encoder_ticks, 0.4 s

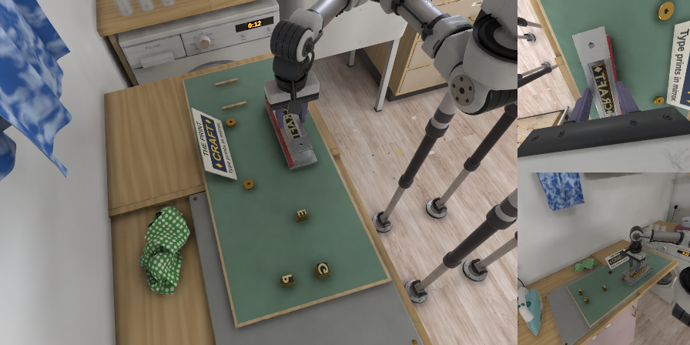R joints 86 95 -78 127 -79 97 -48, 588 -147 971, 0 0 -100, 100 -1 0, 44. Torso joints 628. Base. Camera 760 387 1624, -7 -53 -84, -96 26 -8
3032,3123,1162,3488,1146,3151,1500,44,628,0,0,2048

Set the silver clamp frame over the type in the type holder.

3059,3103,1129,3494,1109,3139,1474,36,628,0,0,2048
